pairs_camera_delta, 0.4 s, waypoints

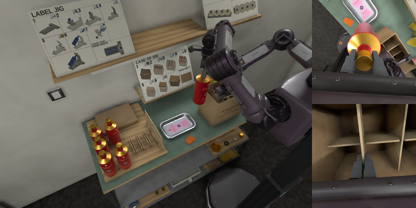R 455 -32 1373, 4 67 75, 89 -36 27, 3. L 267 -169 1083, 4 67 74, 31 -72 63, 31. Base. Camera 1214, -4 -66 -75

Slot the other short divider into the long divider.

R: position x=+1 y=+7 z=+8 grip=-3 | L: position x=+0 y=-1 z=-2 rotation rx=+0.0 ry=+0.0 rz=+0.0 grip=-31 | base forward=+0 left=+0 turn_left=+0.0
